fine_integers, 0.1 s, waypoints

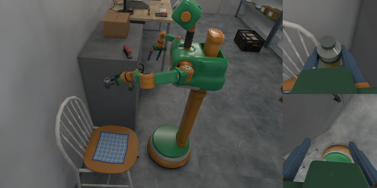R 227 -401 794, 26 0 -97, -84 -50 -22, 80. L 529 65 865, 83 -20 -52, -24 -97 -1, 41. Camera 275 954 1592, 2 -74 -67, -100 -6 4
22742,-40108,79405,-25951,14920,-3399,8000,52930,6495,86521,26218,-3313,14830,4080

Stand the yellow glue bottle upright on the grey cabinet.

22758,-40041,79404,-25941,14913,-3396,8000,52853,4208,88676,26230,-3034,14974,3129
